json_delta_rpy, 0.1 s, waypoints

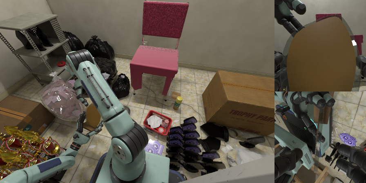R 428 -461 459, -62 52 -58, -14 -81 -57, 66, tips 0 -45 177, 15 43 178, -15 43 178. L 400 -386 360, -16 -97 19, -99 16 -2, 134, tips 0 80 178, 15 -81 179, -15 -72 179. Camera -10 -77 1095, 17 -65 -74, -97 -26 0

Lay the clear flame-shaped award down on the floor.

{"right": {"position": {"x": 14.5, "y": -12.9, "z": 13.8}, "rotation": {"roll": -0.1, "pitch": 0.3, "yaw": 0.0}, "grip": 0.44, "thumb": {"thumb_x": 0.0, "thumb_y": -0.3, "thumb_z": -0.1}, "index": {"index_x": 0.0, "index_y": 0.4, "index_z": 0.0}, "middle": {"middle_x": 0.0, "middle_y": 0.4, "middle_z": 0.0}}, "left": {"position": {"x": -0.6, "y": 0.1, "z": 0.7}, "grip": 0.78, "thumb": {"thumb_x": 0.0, "thumb_y": -31.8, "thumb_z": 3.0}, "index": {"index_x": 0.0, "index_y": 27.8, "index_z": 4.1}, "middle": {"middle_x": 0.0, "middle_y": 23.8, "middle_z": 2.1}}}
